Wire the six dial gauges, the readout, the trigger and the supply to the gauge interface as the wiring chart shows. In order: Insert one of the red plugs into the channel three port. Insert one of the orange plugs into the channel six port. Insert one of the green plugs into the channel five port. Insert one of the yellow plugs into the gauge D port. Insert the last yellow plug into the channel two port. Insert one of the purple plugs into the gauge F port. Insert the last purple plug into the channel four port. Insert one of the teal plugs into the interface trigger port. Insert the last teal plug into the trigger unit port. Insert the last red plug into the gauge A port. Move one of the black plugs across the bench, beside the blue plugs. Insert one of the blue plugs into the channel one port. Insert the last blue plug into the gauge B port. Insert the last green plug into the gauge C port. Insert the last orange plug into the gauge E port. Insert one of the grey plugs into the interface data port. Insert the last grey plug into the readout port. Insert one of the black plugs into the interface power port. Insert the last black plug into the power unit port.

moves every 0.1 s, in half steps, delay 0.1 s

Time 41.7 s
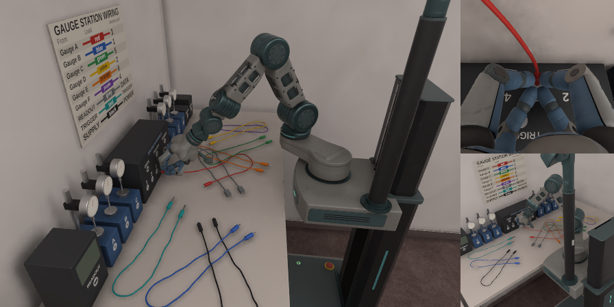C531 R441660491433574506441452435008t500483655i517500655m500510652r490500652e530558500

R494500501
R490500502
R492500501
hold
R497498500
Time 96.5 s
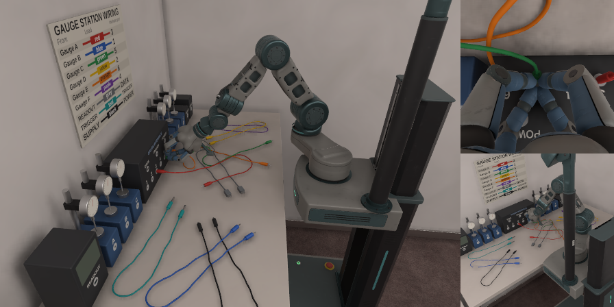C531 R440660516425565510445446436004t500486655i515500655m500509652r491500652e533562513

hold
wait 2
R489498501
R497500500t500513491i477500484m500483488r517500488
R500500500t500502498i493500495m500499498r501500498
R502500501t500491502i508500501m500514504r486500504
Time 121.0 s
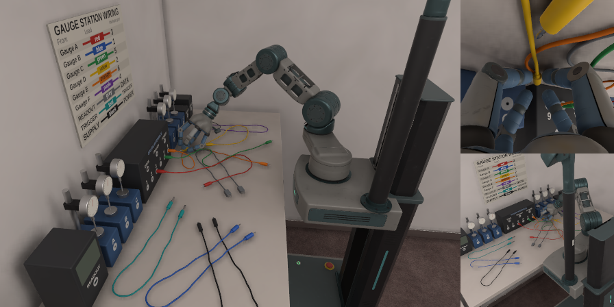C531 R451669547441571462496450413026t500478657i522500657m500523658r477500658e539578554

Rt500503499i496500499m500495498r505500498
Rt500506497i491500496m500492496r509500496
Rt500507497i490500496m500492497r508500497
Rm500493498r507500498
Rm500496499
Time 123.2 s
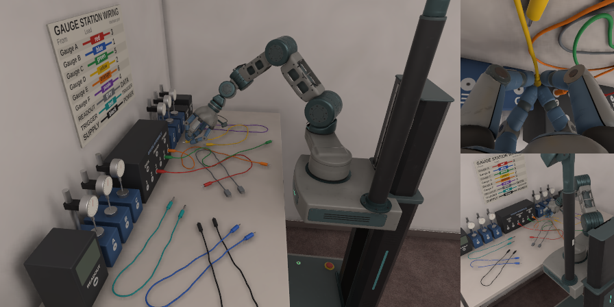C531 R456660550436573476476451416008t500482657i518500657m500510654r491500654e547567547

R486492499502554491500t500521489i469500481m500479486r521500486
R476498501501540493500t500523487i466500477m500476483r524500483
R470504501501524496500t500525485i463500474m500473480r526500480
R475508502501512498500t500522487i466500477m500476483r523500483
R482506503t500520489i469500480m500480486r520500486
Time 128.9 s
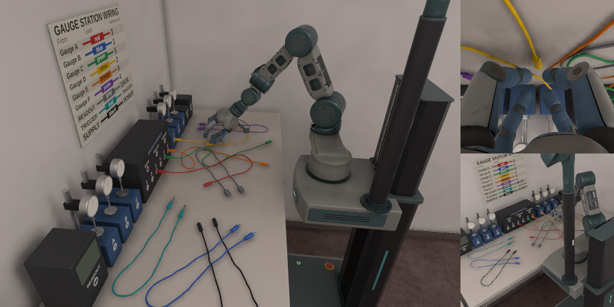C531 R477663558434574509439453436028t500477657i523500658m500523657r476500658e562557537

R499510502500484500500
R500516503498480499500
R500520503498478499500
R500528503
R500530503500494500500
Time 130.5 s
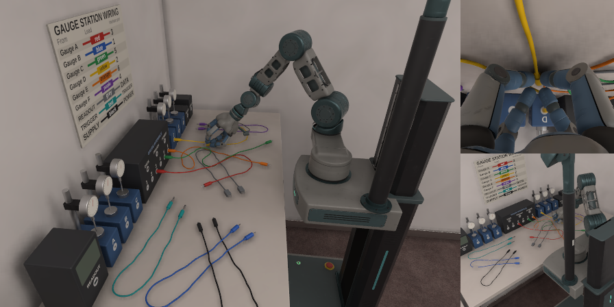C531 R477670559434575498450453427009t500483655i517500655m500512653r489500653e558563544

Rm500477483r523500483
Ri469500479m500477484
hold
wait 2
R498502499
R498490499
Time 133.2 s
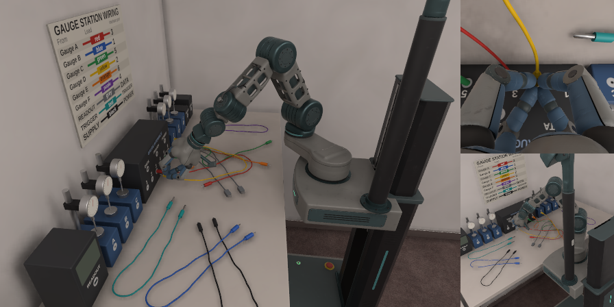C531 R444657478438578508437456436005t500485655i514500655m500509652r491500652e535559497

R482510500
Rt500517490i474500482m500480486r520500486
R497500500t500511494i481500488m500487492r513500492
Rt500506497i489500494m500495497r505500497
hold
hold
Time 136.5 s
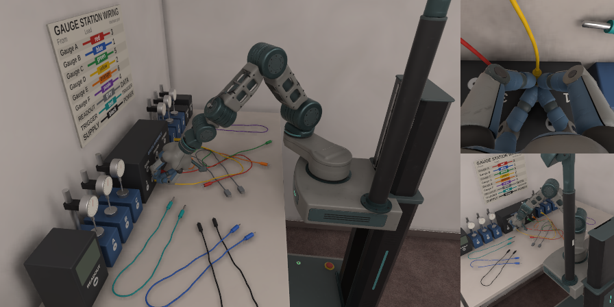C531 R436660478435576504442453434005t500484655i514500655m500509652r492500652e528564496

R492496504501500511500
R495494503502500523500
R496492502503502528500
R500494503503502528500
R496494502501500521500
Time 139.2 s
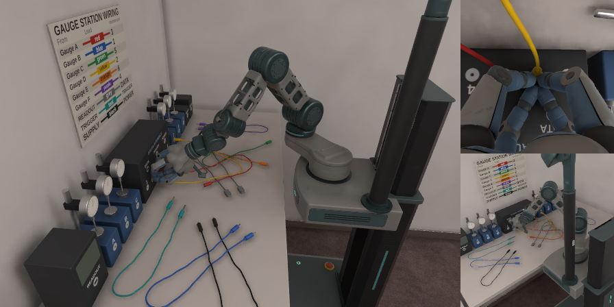C531 R434658479420560506453443433008t500483657i515500657m500510653r491500654e528566492

R494500501t500495500i506500500m500519505r482500505
R494498501t500499500m500520506r481500506
R494498501t500501500m500520506r480500506
R496498502m500520507r480500507
R502500501499502502500m500519507r480500507
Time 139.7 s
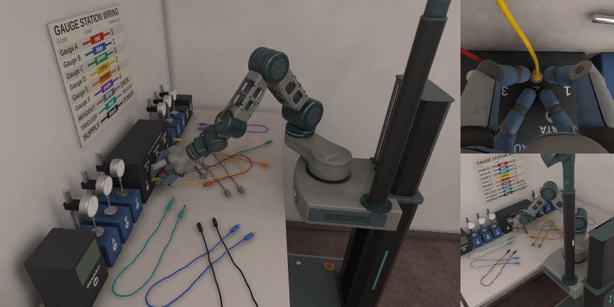C531 R436659478420560506453443433027t500474657i526500657m500520654r481500654e529566492

R508504499499506502500m500519507r480500507
R511506499r482500506
R513506497500504500500r486500504
R509504502m500508502r491500502
R503502500500502500500m500502501r497500501
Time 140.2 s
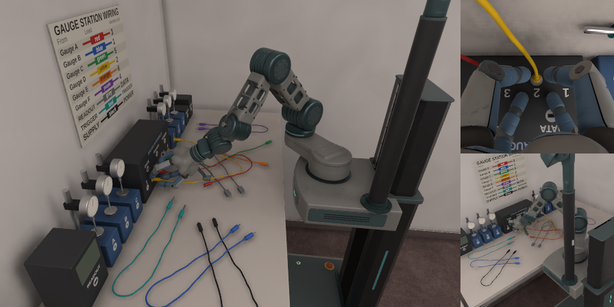C531 R439660478420559508451442434044t500474657i526500657m500537661r463500661e530566490

R500502500m500498500r502500500
Rm500495499r505500499
Rm500492498r508500498
Rm500491497r510500497
Rt500511500i489500500m500482497r518500497
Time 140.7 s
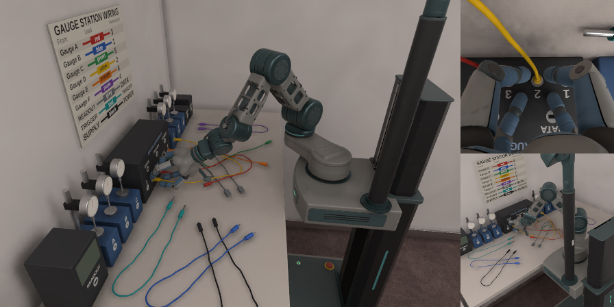C531 R439660478420559509451442435039t500474657i526500657m500532660r467500660e530566489

Rt500512500i488500500m500483498r517500498
Rt500511500i488500500m500486499r514500499
Rt500506497i491500496m500490496r510500496
Rt500514492i479500488m500479488r521500488
Rt500521488i469500480m500471481r529500481
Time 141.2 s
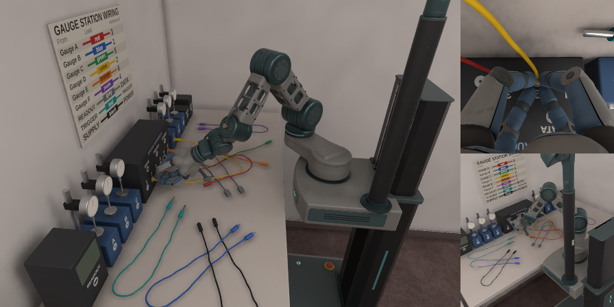C531 R439660478420559509451443435007t500486657i514500657m500512656r488500656e530566489

Rt500521488i469500479m500473482r527500482
R494498501t500521488i469500478m500473481r527500481
R490500502m500474481
R485500503t500520487m500473480
R481500505t500519488i471500479m500474481r526500481
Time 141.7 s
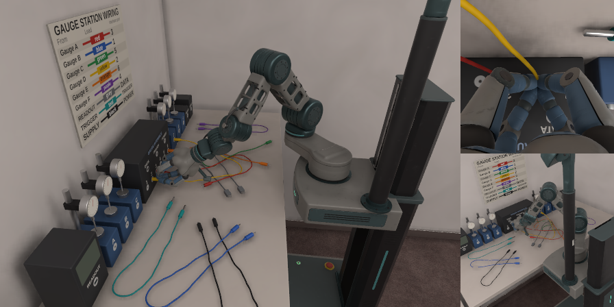C531 R439660478420559509450443435001t500489656i511500656m500509654r491500654e529566489

R479500503t500518489i472500481m500476483r525500483
R476500504t500514492i477500485m500481487r520500487
Rt500511495i482500490m500486492r514500492
Rt500507497i488500494m500491495r509500495
Rt500504499i494500498m500497499r503500499
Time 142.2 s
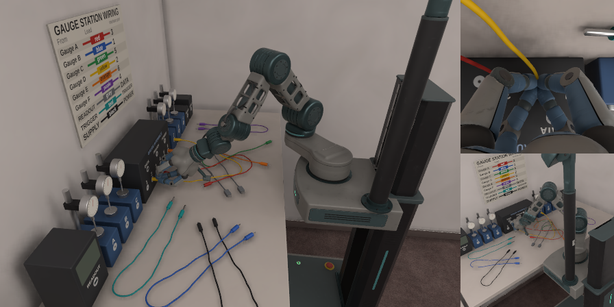C531 R439660478421560509450443434002t500488656i512500656m500509655r491500655e529566490

hold
hold
R483502504t500503498i495500497m500497498r503500498
R487502503t500498500i501500499m500503500r497500500
R493502502t500492500i508500500m500510501r490500501
R502500501t500489501i511500501m500512502r488500502
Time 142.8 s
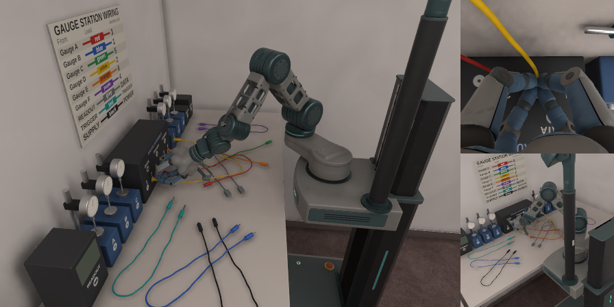C531 R438660478420560509450443435007t500486656i513500656m500512656r488500656e529566490

R508498499t500489502i511500502
R515492497t500495501i508500502
R524480499i503500501
R532472508t500501500i500500501r499500500
R542472527501500498500i499500500
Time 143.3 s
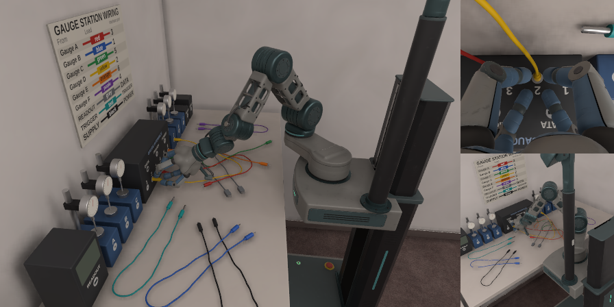C531 R441658478420559509451443435028t500476658i525500658m500523658r477500658e532564490

R548478555500500497500
R545490584499500494500e547474562
R538498607499500494500e547480572
R528502620499500494500
R522500624498498493500
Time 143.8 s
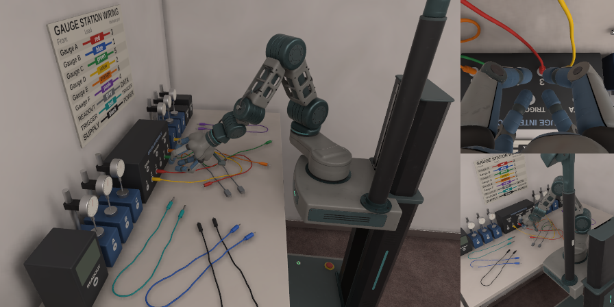C531 R453654498422562509449444435028t500476658i524500658m500523658r477500658e546557507

R516500628498498493500
R515500629499500494500
R515500626501500493500
R513498625499500492500
R513498628498498493500
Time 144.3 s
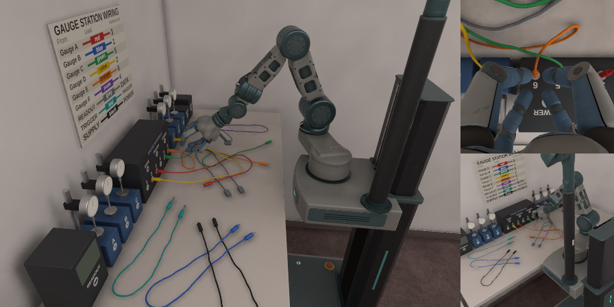C531 R457654532426566508446447435028t500476658i524500658m500523658r476500658e553556525

R513500628499498494500
R515500626499500494500e514520561
R515502626498500493500e513526563
R516502628498500493500
R515506626499500494500
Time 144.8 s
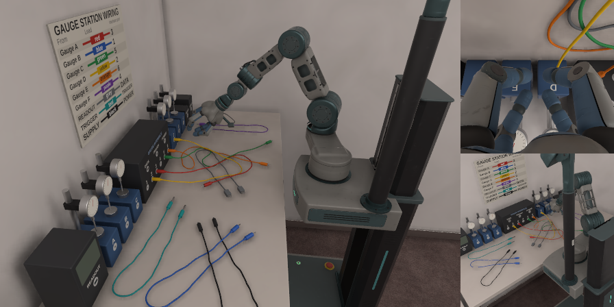C531 R461654563429570507443450435028t500476658i524500658m500523658r476500658e556559539

R514514621499500494500
R513524612499500494500
R513530591
R509532565501500498500
R505526535
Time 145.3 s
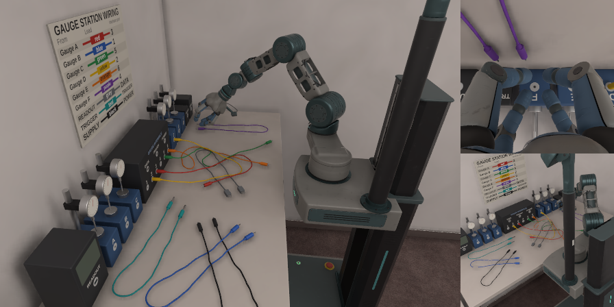C531 R465660595433574506441452435028t500476658i524500658m500523658r476500658e554570557

R501518514500500500500
R500508503
hold
hold
hold
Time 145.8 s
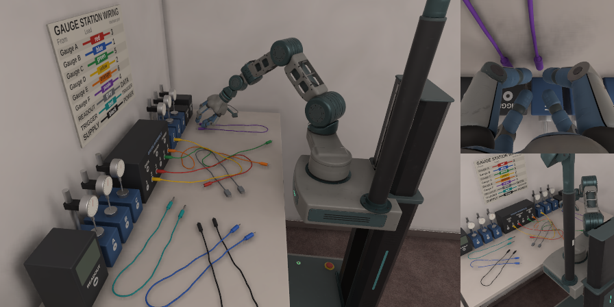C531 R465663598433574506441452435028t500476658i524500658m500523658r476500658e553572559

R498510499500494500500
R498520499500488500500
R498530499500484500500
R498530499500484500500
R498524499500490500500
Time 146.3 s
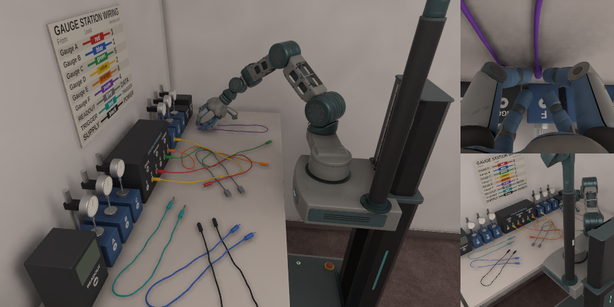C531 R465668598433574500447453430028t500476658i524500658m500523658r476500658e552575562

R500514500
hold
Rt500497501i503500501
R500510497
Ri504500502
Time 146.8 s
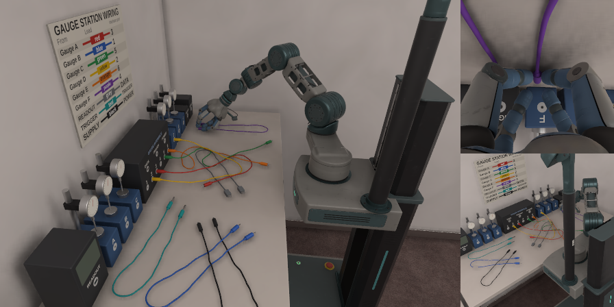C531 R465669598433574499449453428025t500479656i521500656m500523658r476500658e552578564

Rt500503501i497500501m500493500r506500500
Rt500504500i496500499m500493498r507500498
Rt500511495i482500491m500479490r520500490
Rt500518489i471500481m500470480r530500480
Rt500520487i468500478m500471479r529500479
Rt500518488i470500479m500478483r522500483
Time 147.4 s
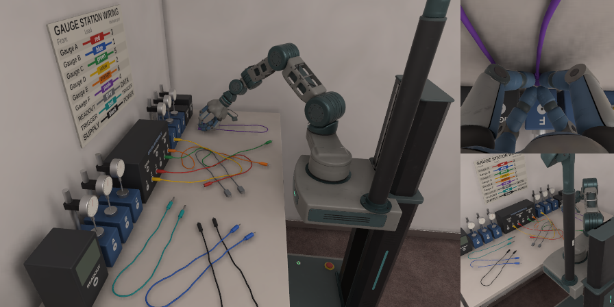C531 R465670598433574499449453428005t500484655i516500655m500508652r491500651e551578564

Rr521500484
Rt500519489i469500479m500477484r523500484
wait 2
R498502499
R498500499
R498492499
R498482496
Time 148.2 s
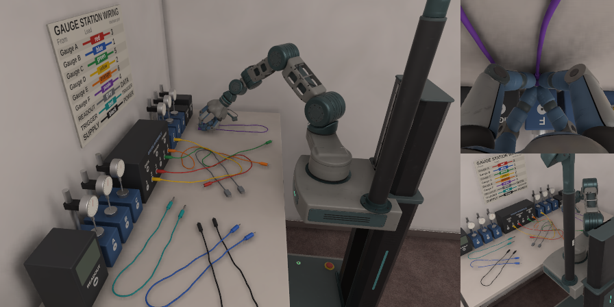C531 R465670598433574499449453428005t500484654i516500655m500508652r491500652e551578564

R494466492500502497500t500514492i476500485m500484488r517500489
R488458490501506496500t500507497i486500493m500491495r509500495
R474458484499510494500t500506497i488500494m500493496r507500496
R466466482499512494500t500505498i490500495m500494497r506500497
R460480485499510494500
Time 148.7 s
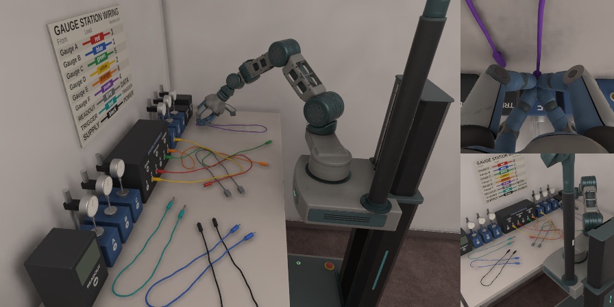C531 R462661596435576501445454430005t500485654i514500654m500509653r490500652e551573559

R464494491501506496500
R473502498501504498500
R483504499500502500500
R492502501
hold
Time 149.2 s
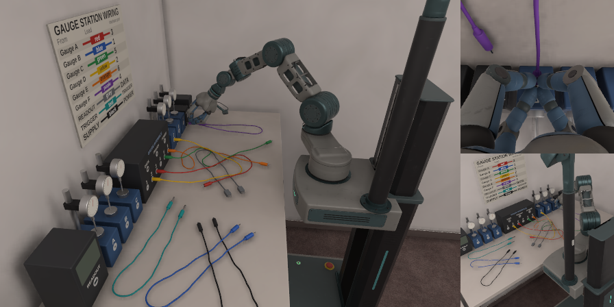C531 R454659593437578505440456434005t500485655i514500654m500510653r490500653e545572556

R500500500
hold
hold
R494498501499500494500
R492496501499498492500
R487498500499498492500
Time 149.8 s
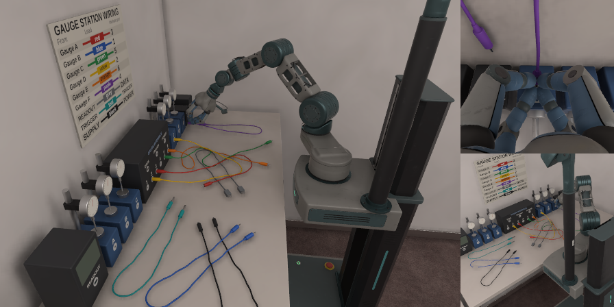C531 R453659594439579504439457434006t500485655i514500655m500510653r490500653e544572556

R490500502498500493500
R489498501
R489498501502500501500
R492498501501500508500e507506504
R493498499501500514500
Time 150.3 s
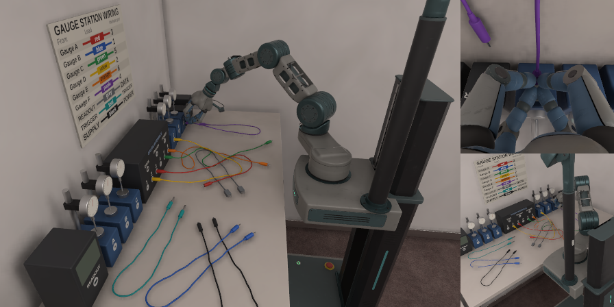C531 R450659594441580503439457433006t500484655i514500655m500510653r490500653e541574556

R493496499500500516500t500507496i488500493m500492495r509500495
R491498498501500514500
R491498498t500510494i484500490m500488492r512500492
Rt500510495i483500490m500484490r516500490
Rt500511494i480500487m500481487r519500487
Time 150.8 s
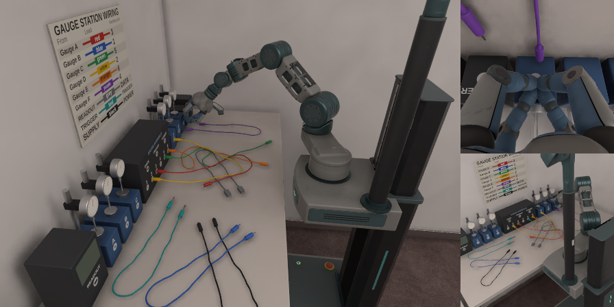C531 R448658594434575504443453433001t500489653i510500653m500509653r490500652e543574557

Rt500495505i504500505m500504505r495500505
Rt500496505
Ri503500504m500503504r496500505
Rt500499500i500500501m500500501r499500500
Rt500511494i483500491m500484491r516500491
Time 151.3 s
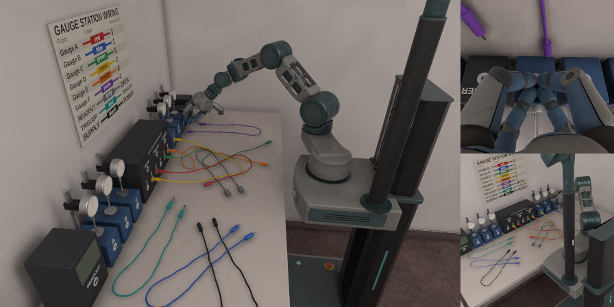C531 R449658594433575504443453433009t500485657i514500657m500513657r486500657e543574557

R501502498500498500500t500509495i486500492m500486492r514500492
R504508495500494500500t500500499i498500497m500498497r502500498
R509514492500488500500t500490502i510500501m500510501r490500502
R514522486500482500500t500488503i513500502m500513502r487500503
R513522485500480500500
